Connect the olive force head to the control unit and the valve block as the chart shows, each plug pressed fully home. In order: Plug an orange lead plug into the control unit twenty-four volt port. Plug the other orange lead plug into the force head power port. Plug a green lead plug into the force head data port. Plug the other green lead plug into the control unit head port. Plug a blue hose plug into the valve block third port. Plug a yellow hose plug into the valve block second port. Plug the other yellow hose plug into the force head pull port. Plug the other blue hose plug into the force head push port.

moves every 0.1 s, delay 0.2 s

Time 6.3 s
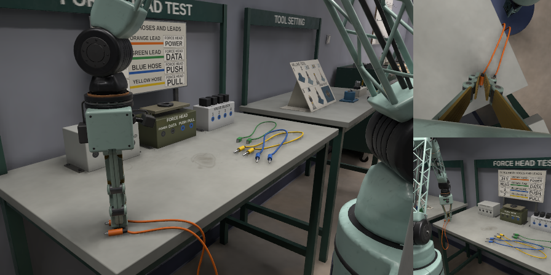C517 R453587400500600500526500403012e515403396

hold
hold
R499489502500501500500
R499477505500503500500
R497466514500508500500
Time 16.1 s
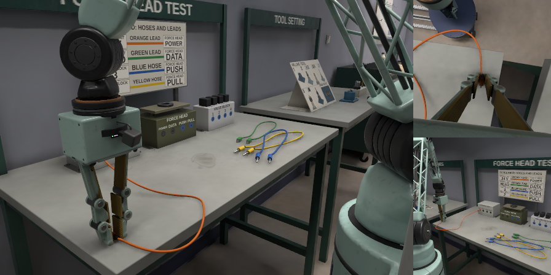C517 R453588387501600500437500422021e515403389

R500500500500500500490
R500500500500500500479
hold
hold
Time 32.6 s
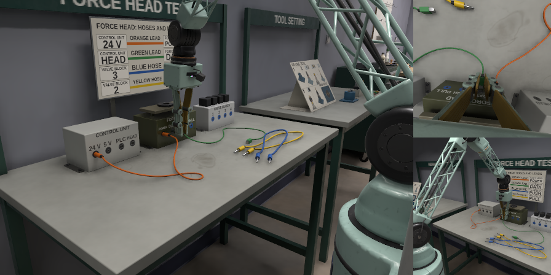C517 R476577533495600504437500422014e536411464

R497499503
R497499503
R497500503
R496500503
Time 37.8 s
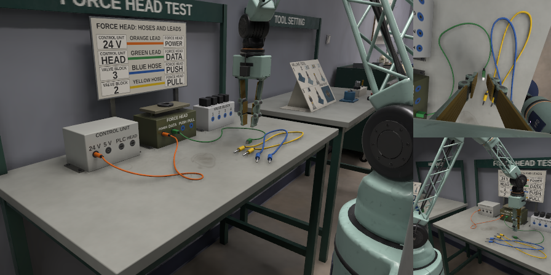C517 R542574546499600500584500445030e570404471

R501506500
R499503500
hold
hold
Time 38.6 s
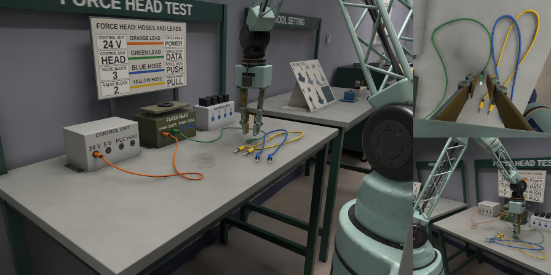C517 R542579546503600498585496447030e566407475

R494509504490500483500
R495510503490500484500
R496509502494499489500
R499507501
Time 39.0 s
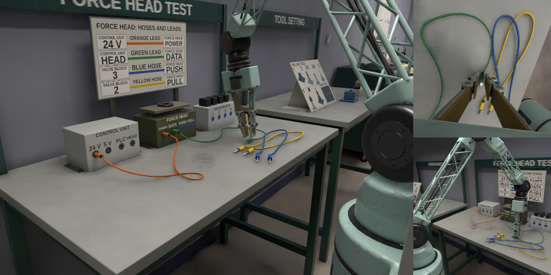C517 R540582547520597487583476449018e557415483

R500505499500500499500
R500506500
R501503499
R503503498
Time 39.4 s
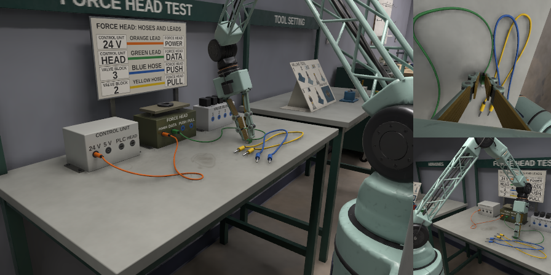C517 R539585547529594482580465451018e551421489

R505503497
R505504497
R505504497
R504504497
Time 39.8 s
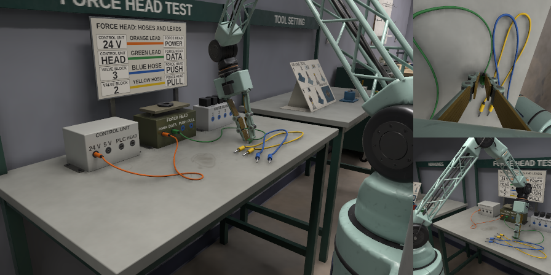C517 R541585547530594482580465451018e551421488

R504505498
R503505498
hold
hold
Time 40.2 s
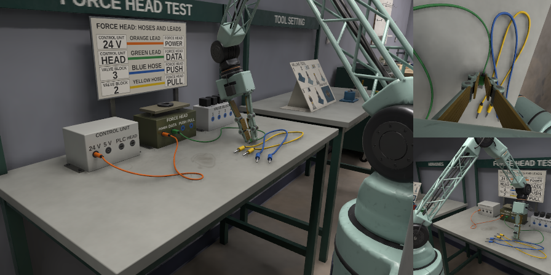C517 R542587546529594482580466451018e552421488

R501502499500500499491
R501502499500500499491
R501502500500500500492
R501502500500500500493
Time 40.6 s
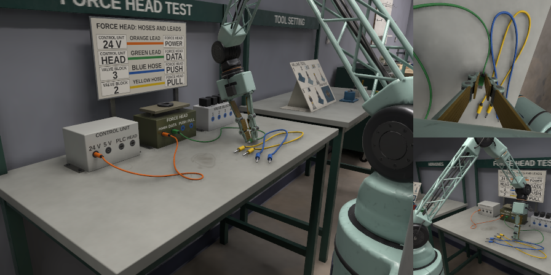C517 R543587545530594482580466450015e552420488

R500501500500500500493
R500501500500500500493
hold
hold
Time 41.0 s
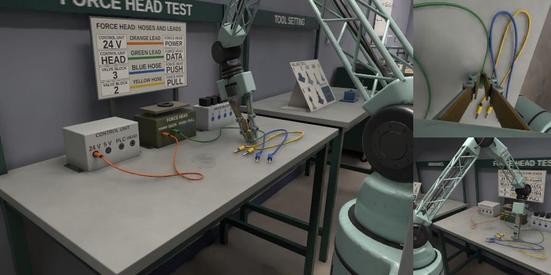C517 R543587545529594482580466450014e552420488

R499490500503500505500
R498477498506502510500
R494458493509506513500
R490447489509510514500
R485441483506513511500
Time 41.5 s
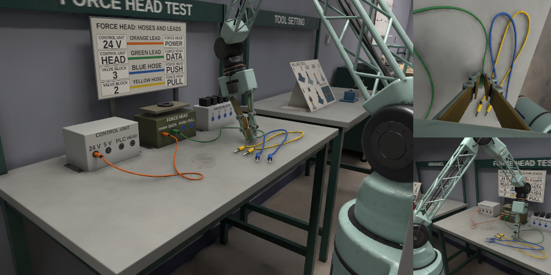C517 R542581545521597487581475447014e559411479

R480443478504515509500
R474448473501516506500
R471450468500515504500
R469454467499515503500
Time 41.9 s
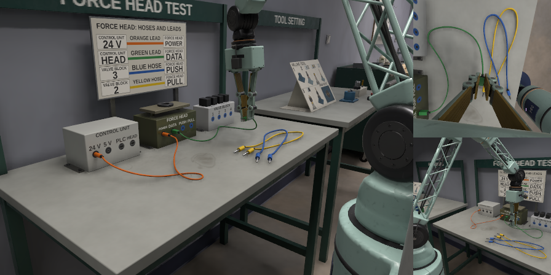C517 R535558537505600496572493431014e568396456

R468455465499515503500
R467456465499515503500
R467456464499515503500
R467459463499515503500
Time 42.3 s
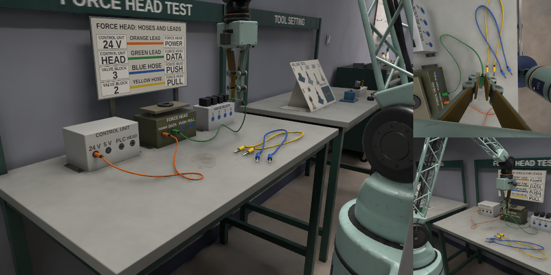C517 R524541525501600497558497418014e570390442

R466463460499515503500
R464472456498516503500
R461480452498516503500
R461490449498515503500
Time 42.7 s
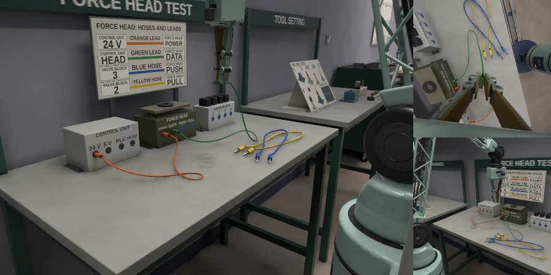C517 R509522508498600500536501407014e574385422

R461497447497515503500
R461501447497515503500
R460502448497515503500
R460504448497515503500
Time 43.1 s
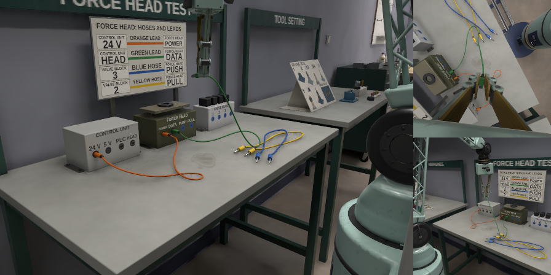C517 R493519487496600502514502401014e574383413

R460507451497516503500
R461521467497518503500
R463537488498520503500
R469550511497519503500
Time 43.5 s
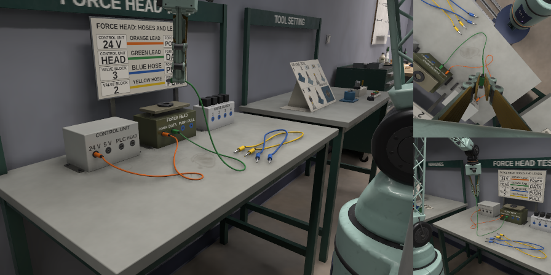C517 R479520469495600503495502400014e571383409

R477552526498516504500
R482553534500515504500
R484553535501515503500
R483554533503516502500
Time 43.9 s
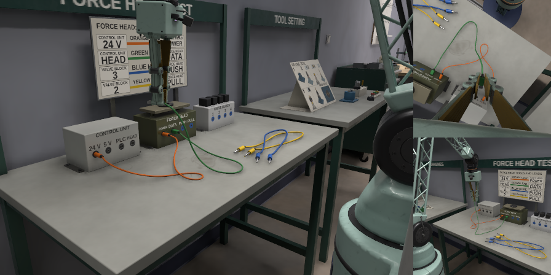C517 R465540473493600501467499406014e551390421

R483555531503515502500
R479556527503515502500
R476554525503514502500
R475539522503510502500
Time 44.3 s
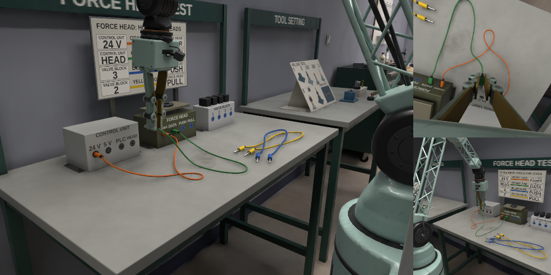C517 R458562485492600504447499415014e534400435

R477522520
R483507514
R488504510
R494502505
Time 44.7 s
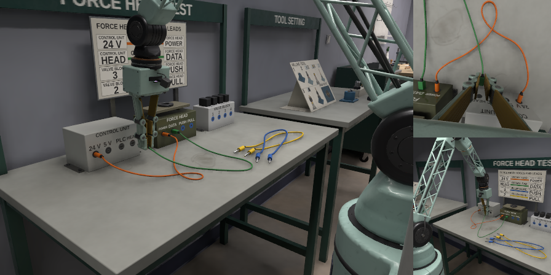C517 R449576494492599506438500422014e523408443

hold
hold
hold
hold
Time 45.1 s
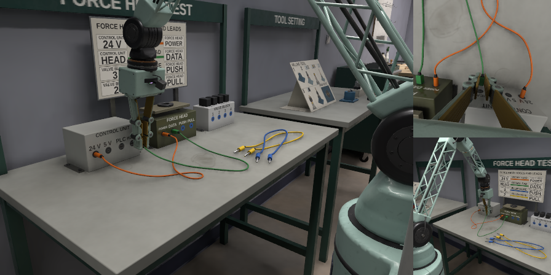C517 R446577496491599507438500422014e522408443

R499499501499501500500
R498498502
R497499502
R497500502
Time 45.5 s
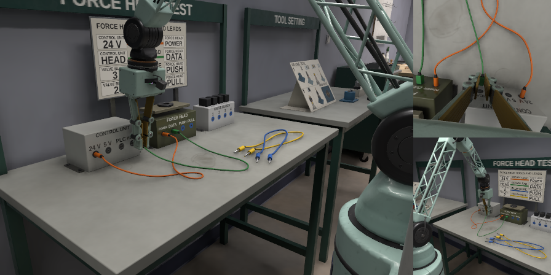C517 R446576496491599507437500422014e522409443

R496500503
R496499504
R496500504
R496501503
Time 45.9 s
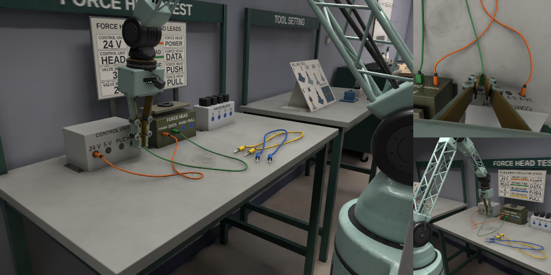C517 R445576497491599506437499422014e521409444

R495500503
R494500504
R494500505
R494500505
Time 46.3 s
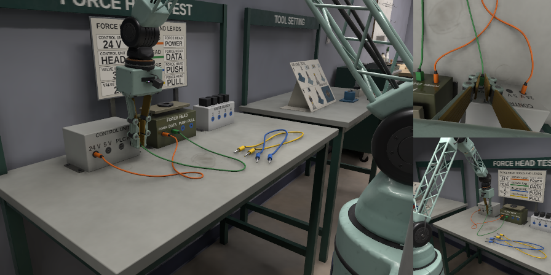C517 R444576498492599506437500422014e521410445

R493500506
R492500506
R493500505
hold
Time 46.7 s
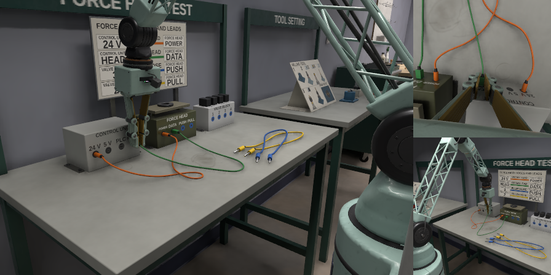C517 R442576499492599506437499422014e520411446

R495500504
R496500503
R498500501
R500500500
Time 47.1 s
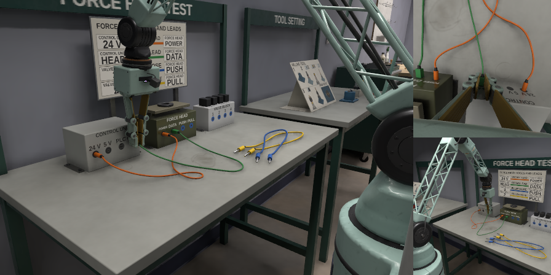C517 R442576500492600506437499422014e519411446

R501500499
hold
hold
R501500499500500499516
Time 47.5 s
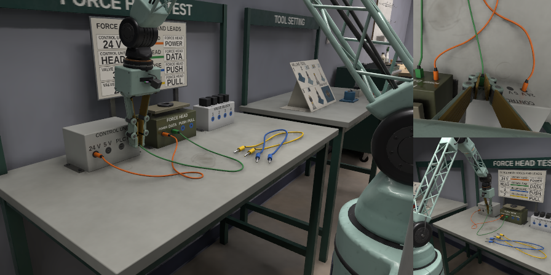C517 R442576499491599507437499422014e520411445

hold
hold
hold
hold
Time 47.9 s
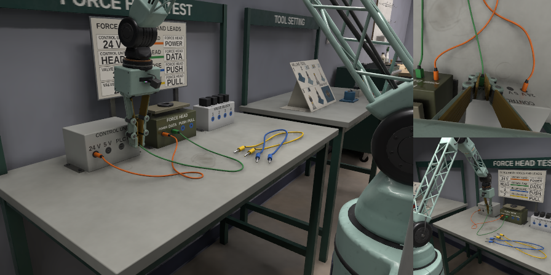C517 R442576499492599507437500422026e520411445

hold
R501493500500499500500
R502481499500497500500
R511467498500491500500
R524459498499482499500
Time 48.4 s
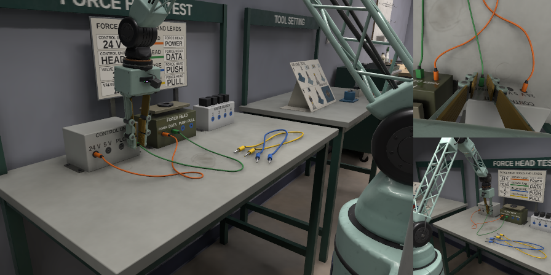C517 R443575499492599507438500422030e522409444

R539464499499475499500
R549478500499471498500
R555493501499470497500
R557499502499469497500
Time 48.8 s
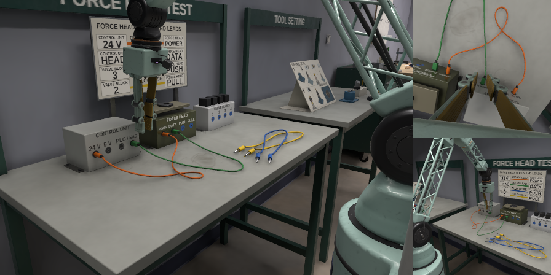C517 R454560499490599504462500408030e536400439

R558501502499469496500
R559501503499469496500
R558501503500470496500
R558501502501470496500
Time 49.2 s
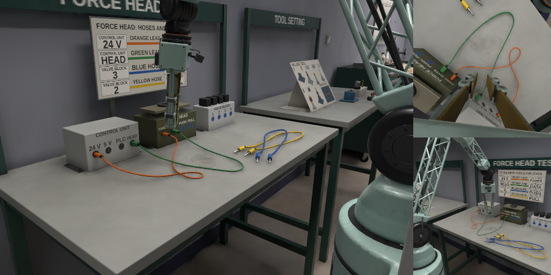C517 R477559499491600500505501400030e549395439

R558501502501470495500
R558502503501469495500
R559501503501469495500
R559501502502469496500
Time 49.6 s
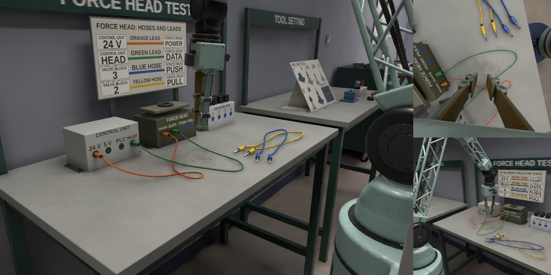C517 R501559500494600498547501412030e561391437

R558503502502470496500
R558505502502469496500
R554515503502471496500
R548530502502473496500
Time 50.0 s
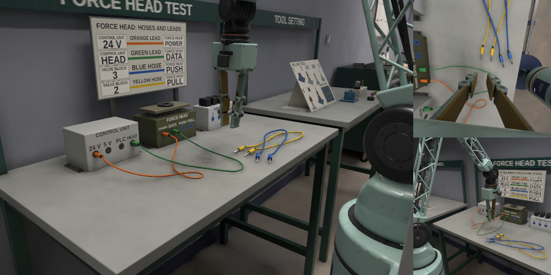C517 R525560501496600499580502440030e572388435

R535539502502478496500
R521538501501486497500
R510529499501493497500
R503519500
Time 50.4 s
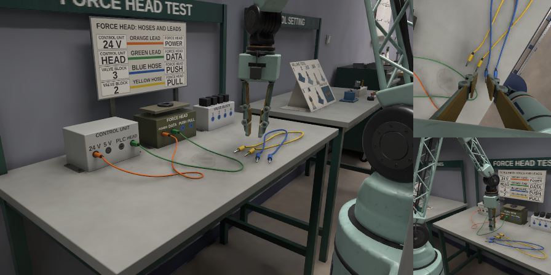C517 R542572502498600500596502472030e573390443

R501509499501499498500
R501504500
R501502500500500500500
hold
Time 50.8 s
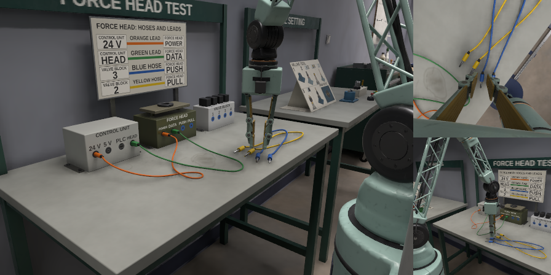C517 R543578502500600501597500476030e570392447

hold
hold
R500505500500500500492
R500510500
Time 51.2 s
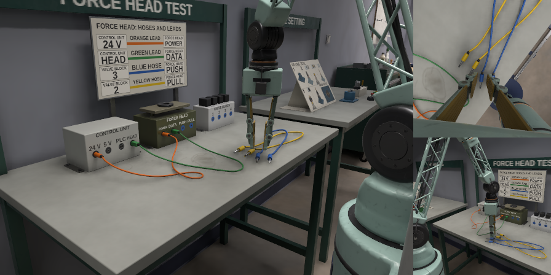C517 R544579502500600501597500476030e570393448

R499516500
R500518500499499499500
R500516500
R500510501
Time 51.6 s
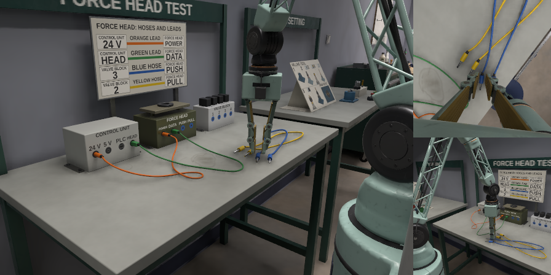C517 R543583502500600501597500476022e569394451

hold
R500501500
hold
R500500500500500500478
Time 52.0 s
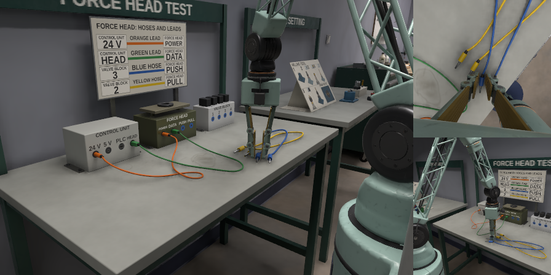C517 R543587502501600500597499477022e566397456

hold
hold
hold
hold
hold
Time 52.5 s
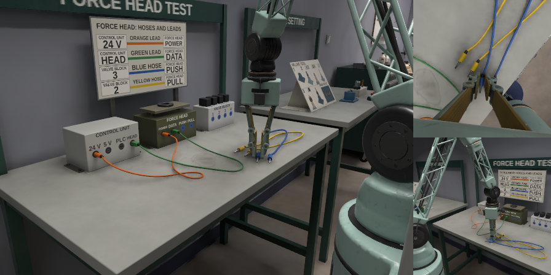C517 R543587502501600500597499477013e566397456

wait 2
R500488501500502501500
R500474504500505501500
R501460513500515501500
R500457524499524500500
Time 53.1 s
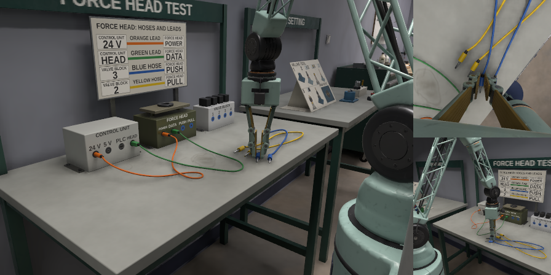C517 R544584503500600500597500475013e569394451

R501465534497529500500
R501478543498530501500
R501490550499531501500
R502496553499531501500
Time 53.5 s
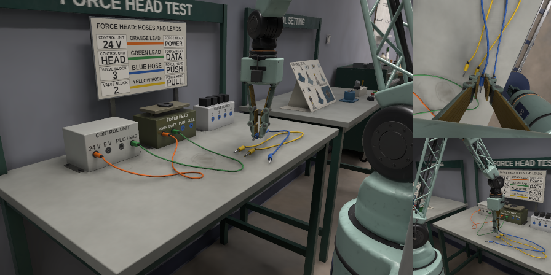C517 R544568513499600499583500444013e574392448

R502500555500531501500
R502501556501531501500
R501500556502531501500
R501501557502530501500
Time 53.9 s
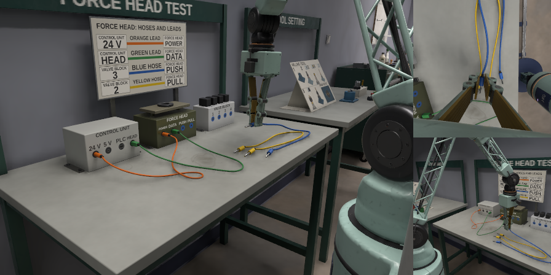C517 R545566535496600496551499414013e575398462

R502501556502530501500
R501501556502531501500
R501501555502531501500
R501502555503531501500
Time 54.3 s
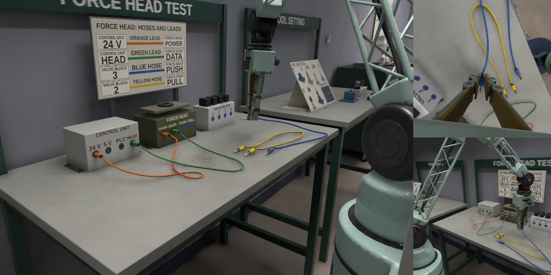C517 R545566557494600498510498401013e575405475

R500504554503531502500
R496508551503531502500
R488519544503530501500
R480526536503527501500
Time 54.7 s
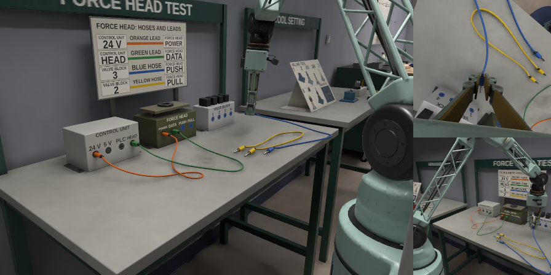C517 R546567577492600501471498404013e575412485

R475523528504518500500
R476513522504509500500
R481505514
R489503509
